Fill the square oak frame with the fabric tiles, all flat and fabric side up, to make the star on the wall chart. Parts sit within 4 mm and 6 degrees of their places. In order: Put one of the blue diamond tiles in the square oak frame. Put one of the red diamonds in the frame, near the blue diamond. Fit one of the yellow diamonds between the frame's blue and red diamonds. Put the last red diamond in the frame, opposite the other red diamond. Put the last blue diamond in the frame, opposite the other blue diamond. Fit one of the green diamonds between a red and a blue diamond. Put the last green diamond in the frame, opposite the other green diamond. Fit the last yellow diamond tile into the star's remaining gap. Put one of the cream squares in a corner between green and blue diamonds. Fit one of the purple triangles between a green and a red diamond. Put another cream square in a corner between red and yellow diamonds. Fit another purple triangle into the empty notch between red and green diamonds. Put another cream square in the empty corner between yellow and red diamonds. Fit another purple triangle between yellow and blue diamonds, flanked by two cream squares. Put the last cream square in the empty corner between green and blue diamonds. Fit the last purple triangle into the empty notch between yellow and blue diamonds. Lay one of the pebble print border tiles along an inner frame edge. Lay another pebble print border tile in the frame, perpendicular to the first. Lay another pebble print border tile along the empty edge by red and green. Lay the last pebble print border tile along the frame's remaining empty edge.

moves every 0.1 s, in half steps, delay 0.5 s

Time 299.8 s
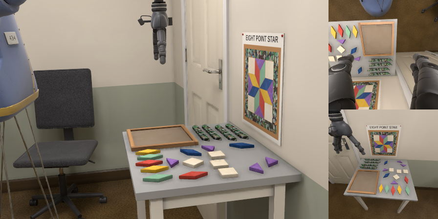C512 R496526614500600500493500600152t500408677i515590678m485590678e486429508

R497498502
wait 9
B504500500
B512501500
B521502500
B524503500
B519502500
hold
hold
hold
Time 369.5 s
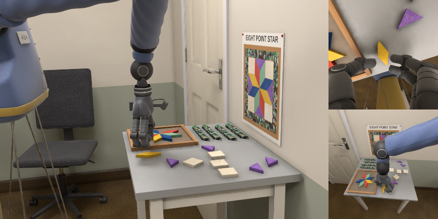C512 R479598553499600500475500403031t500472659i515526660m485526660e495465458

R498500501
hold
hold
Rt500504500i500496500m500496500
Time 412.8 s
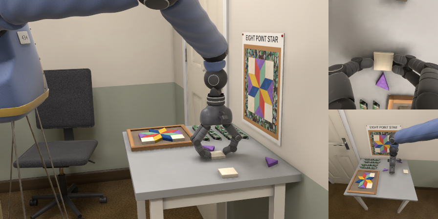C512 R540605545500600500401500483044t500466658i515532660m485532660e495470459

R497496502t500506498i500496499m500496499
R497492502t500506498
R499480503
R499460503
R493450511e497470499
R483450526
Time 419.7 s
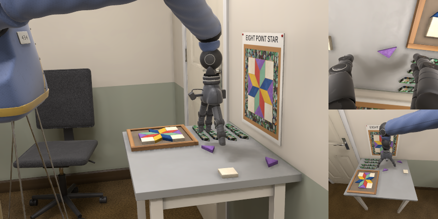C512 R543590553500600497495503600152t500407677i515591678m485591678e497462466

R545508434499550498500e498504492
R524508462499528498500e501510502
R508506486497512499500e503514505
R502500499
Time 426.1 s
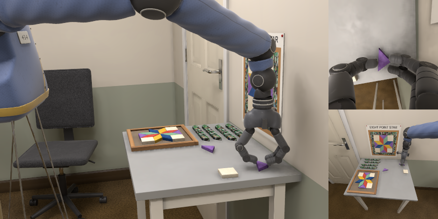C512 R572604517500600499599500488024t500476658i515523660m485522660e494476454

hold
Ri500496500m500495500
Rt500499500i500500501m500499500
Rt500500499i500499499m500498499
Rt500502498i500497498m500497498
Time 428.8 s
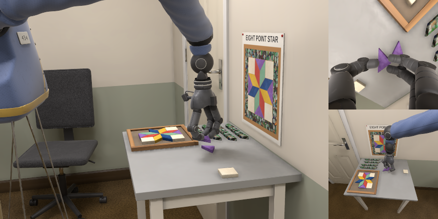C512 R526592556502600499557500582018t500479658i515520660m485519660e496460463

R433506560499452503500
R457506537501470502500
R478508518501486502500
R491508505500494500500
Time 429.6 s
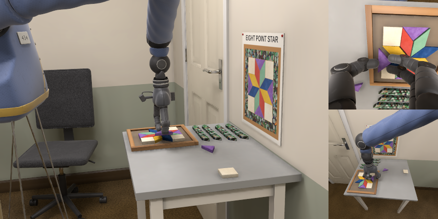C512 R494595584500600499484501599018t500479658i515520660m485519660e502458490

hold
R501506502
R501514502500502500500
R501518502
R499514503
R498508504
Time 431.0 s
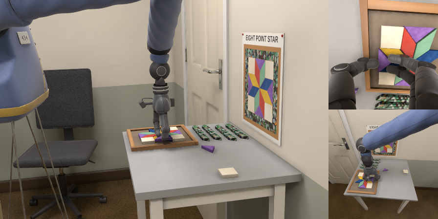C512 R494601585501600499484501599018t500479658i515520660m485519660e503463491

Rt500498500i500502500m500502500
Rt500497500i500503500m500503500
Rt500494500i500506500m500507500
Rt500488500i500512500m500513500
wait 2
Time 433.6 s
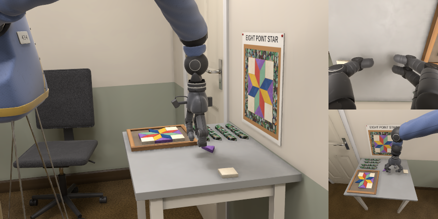C512 R528592533500600501487499599045t500466659i515533660m485533660e487453447

R512508477e495538480
R501506490
hold
hold
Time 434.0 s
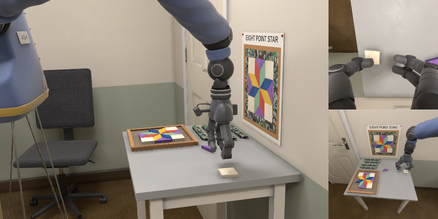C512 R542594510500600500488500599045t500466659i515533660m485533660e482455436

hold
R498498501
hold
R497506502
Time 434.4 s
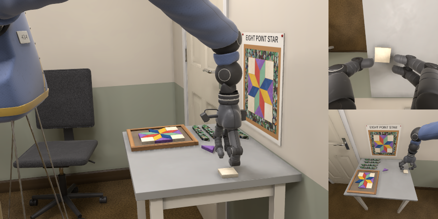C512 R544596507500600500489500599045t500466659i515533660m485533660e481459433

R496520500
R495528499
R496528500
R496522500
R496516500
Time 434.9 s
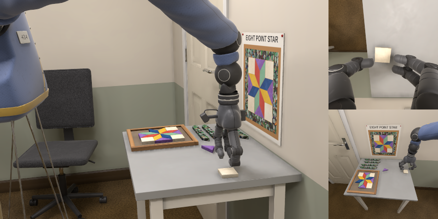C512 R544597507501600500489500599045t500466659i515533660m485533660e481460433

R497510499
hold
hold
hold
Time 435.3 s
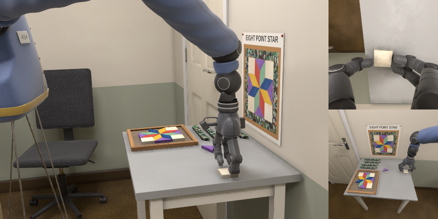C512 R544603506500600500489500599045t500466659i515533660m485533660e482464434

Rt500503499i500495500m500495500
hold
Rt500506500i500495500m500495500
Rt500502500i500500499m500500499
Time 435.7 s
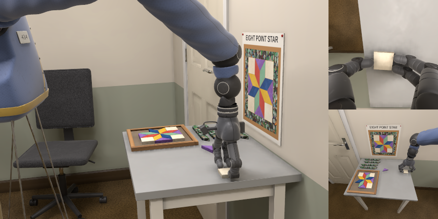C512 R544605506501600500489500599045t500466659i515533660m485533660e482465434

Rt500504498i500499499m500499499
Rt500505498i500498499m500498499
R498496501t500505498i500497499m500496499
R498490501t500506498i500496499
R499478503
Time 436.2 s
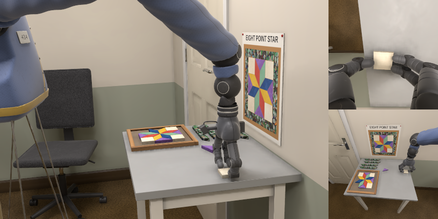C512 R544605506501600500489500599041t500467659i515531660m485531660e482465434

R499462503e498482501
R494452510e497472502
R487448522
R471456545
R452470577
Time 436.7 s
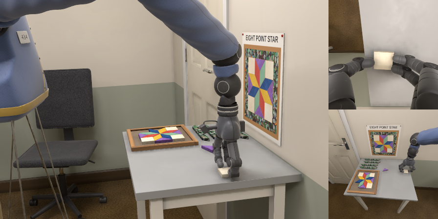C512 R544603506501600500489500599041t500468659i515531660m485531660e482464433

R438486599e527496547
R430496606498498501500
R428498610
R426502611501498502500e534512561
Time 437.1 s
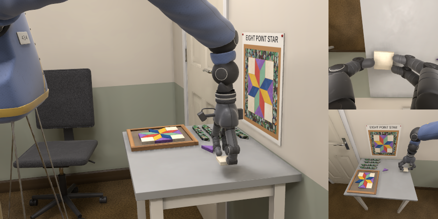C512 R541593511501600500489500599041t500468659i515531660m485531660e481458434

R429502607e533508564
R430498606e533506571
R433498607501498502500e533512580
R431500608e532516581
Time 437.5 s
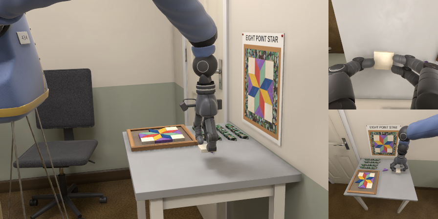C512 R527592534501600499488501599041t500468659i515531660m485531660e487458445

R430500609500498500500e531512591
R426500606500498500500e527512593
R429496607e524514595
R431494611503498501500e519514600
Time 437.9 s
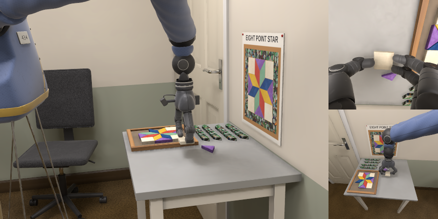C512 R512593557500600499487501599041t500468659i515531660m485531660e495458462

R433496611e515512605
R432504610500498500500e512516611
R433508607e508520612
R433510602500498500500e503524607
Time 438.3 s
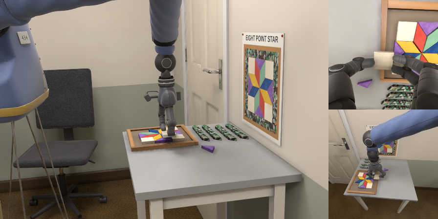C512 R496593580501600499486501599041t500468659i515531660m485531660e501460484

R446510581e501522581
R465510551e499518549
R480508526
R491506508
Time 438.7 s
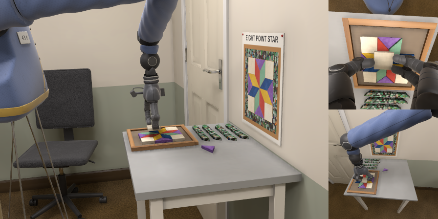C512 R482594604501600499485501599041t500468659i515531660m485531660e504463510

hold
R498500501
hold
hold
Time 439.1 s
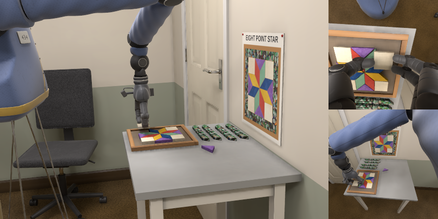C512 R474596616501600499484501599041t500468659i515531660m485531660e504466524

hold
R498506501
R497514499
R497516502
R498512501
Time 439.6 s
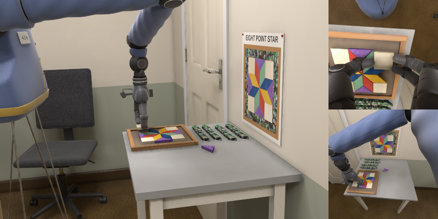C512 R473597617501600500484501599041t500468659i515531660m485531660e504467524

R499508498
R501506495
R500504493
R500502496
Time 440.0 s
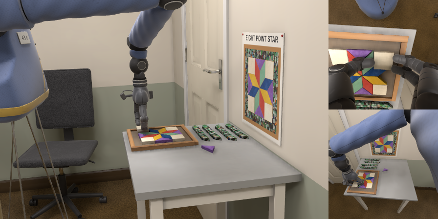C512 R473599617500600500484500599041t500468659i515531660m485531660e504469524

R499500498
hold
R498498501
hold
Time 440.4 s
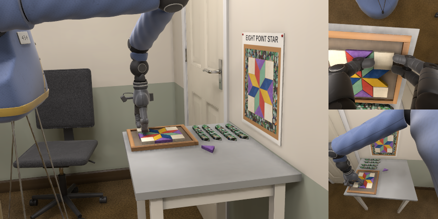C512 R474601615501600500484500599041t500468659i515531660m485531660e504470523

hold
Rt500504498i500497499m500497499
Rt500501500i500499500m500499500
Rt500499500i500501500m500501500
Rt500497500i500502500m500502500
hold
Rt500498500
R498496501
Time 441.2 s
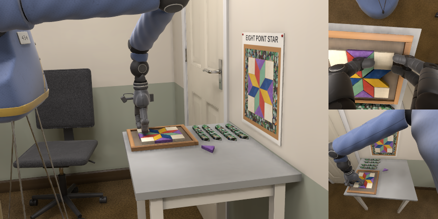C512 R474601615501600500484501599041t500468659i515531660m485531660e504470523

R497488502
R502478499500502500500
R513468490500508500500
R533464473500520500500e502476452
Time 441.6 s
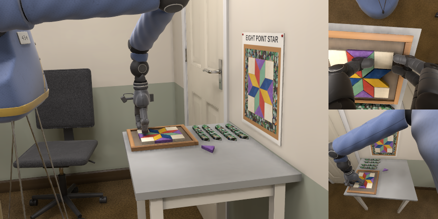C512 R474601615501600500484501599045t500466659i515533660m485533660e504470523

R565468445500536500500e502478420
R590478424500550500500e501490395
R605492415500558500500e498504390
R611500416500562500500e495512396
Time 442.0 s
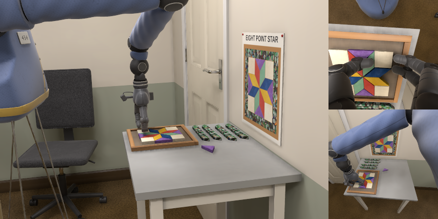C512 R475598614500600500485500599045t500465659i515533660m485533660e504468520

R609502417500562500500e492516407
R607500414499560498500e489512418
R605500410499560498500e487510422
R604502409499560498500
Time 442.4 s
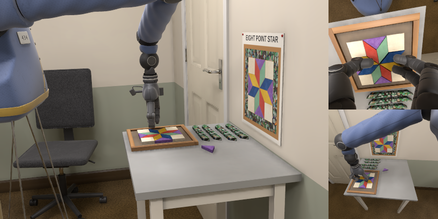C512 R490593601500600500515500599045t500465659i515533660m485533660e504465500

R598504414499558498500
R582508431499548498500
R553510457499532498500
R526508480499516498500
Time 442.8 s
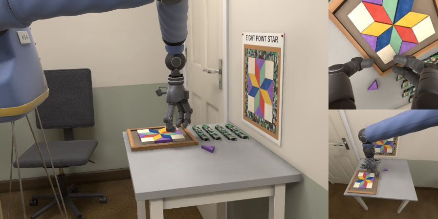C512 R515594582500600500558500581045t500465659i515533660m485533660e502467481

R507504496
R500500500
R497500502499500498500
hold
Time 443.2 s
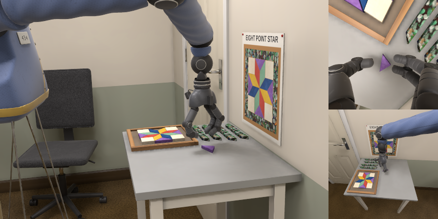C512 R535595564499600500585501552045t500465659i515533660m485533660e499471470

R498498501
hold
R498502501t500505500i500493500m500493500e501500502
R498516501t500510500i500490500m500490500e502508508
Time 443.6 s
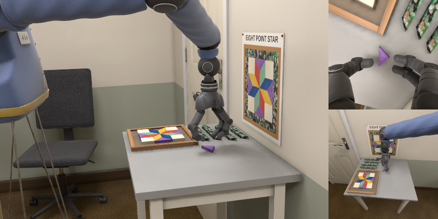C512 R537597563500600500588500548045t500465659i515533660m485533660e499472470

R498528501t500506500i500495500m500495500
R497532502t500504500i500495500m500495500
R498524501t500502500i500497500m500497500
R497518502
R497512502t500498499i500499499m500499499
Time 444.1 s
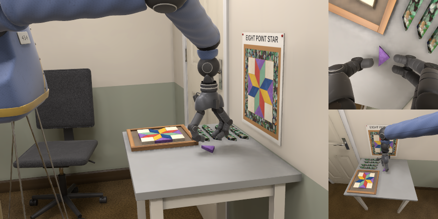C512 R537598562500600500588500548040t500468659i515530660m485530660e499472470

R499504503t500501498i500497499m500497499
Rt500500499i500499500m500499500
Rt500503500i500498500m500498500
Rt500502501i500501501m500501501
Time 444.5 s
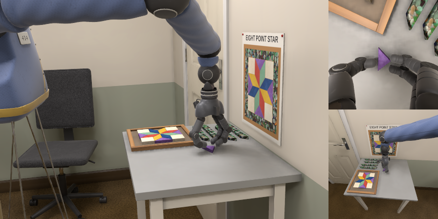C512 R537604562500600500588500548028t500474659i515524660m485524660e500476471

Rt500505500i500495500m500495500
Rt500505500
Ri500495500m500495500
Rt500499500i500499500m500499500
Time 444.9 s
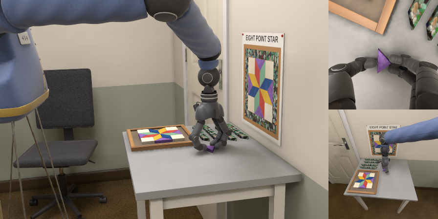C512 R537606563500600500588500548025t500474658i515522660m485522660e500477471

Rt500501499i500498499m500498499
Rt500503498i500497498m500497498
R498496501t500505498m500496498
R497490502i500497498
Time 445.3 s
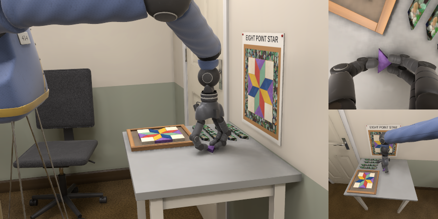C512 R537606563500600500588500548019t500478659i515519660m485519661e500477471

R496480500t500505498i500495498m500495498
R497462499
R494450501500496500500e497470495
R490446506500484500500
R485454518500466500500
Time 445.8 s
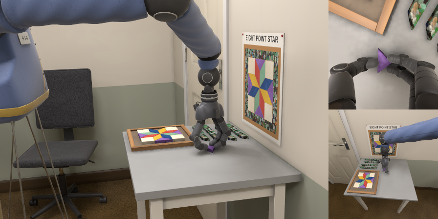C512 R537605563500600500588500548018t500478658i515519660m485519660e500477471

R476472530498442501500
R468486540498422501500e508474537
R464492545500410500500e507470540
R464494545500406500500e506472538
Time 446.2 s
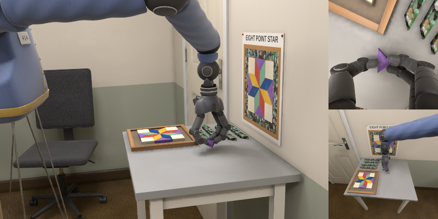C512 R536597563500600500586500551018t500478658i515519660m485519661e499470469

R463496543500408500500e506476541
R463496543500408500500e505476539
R461496544500408500500e505480544
R462496546498408501500e505480548
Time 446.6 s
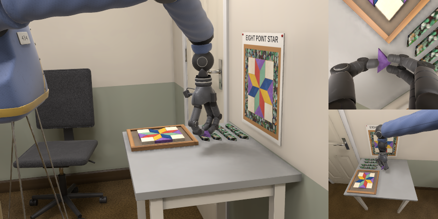C512 R531592569500600500553500585018t500478658i515519660m485519661e500463476

R465500546501408502500e503478549
R466500545501408502500
R465496546500408500500
R460496547500408500500e499474554
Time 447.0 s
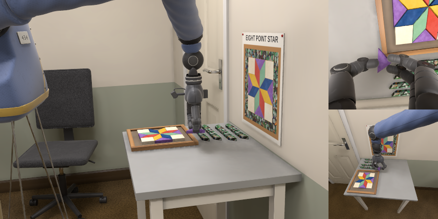C512 R523592579501600500484500599018t500478658i515519660m485519661e501457485

R459496545500408500500e498470555
R458498543500406500500e497474553
R461498544500408500500e495476554
R464500545501408502500e493476555
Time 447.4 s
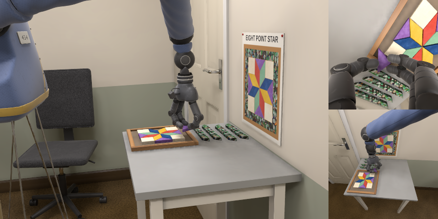C512 R516592588500600500424500565018t500478658i515519660m485519661e502451497

R464500545501408502500e492478561
R464498545500408500500e490474562
R461498544500406500500e487472561
R464498545500408500500e485474562
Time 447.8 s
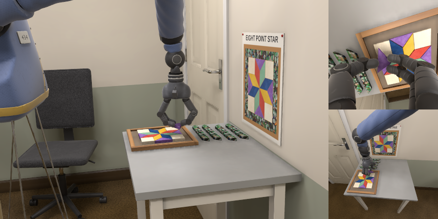C512 R507592598500600500400500500018t500478658i515519660m485519661e500444510

R464500545500408500500e484476563
R464504545501410502500e482480564
R465508544501412502500e481482562
R470510536500426500500e487496549
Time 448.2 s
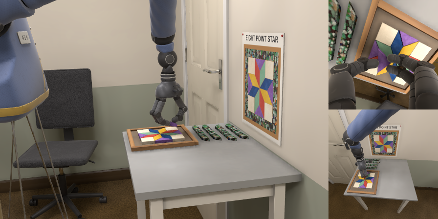C512 R500592608500600500424500435018t500478658i515519660m485519661e498438524

R479510524502452499500e502520520
R489508513502474499500e513532495
R496506505e511526491
R498506501
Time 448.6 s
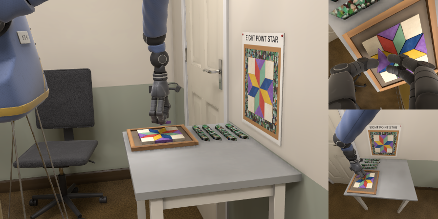C512 R492593617499600499484499401018t500478658i515519660m485519661e493432539

hold
R498498501500500500500
hold
R498498501
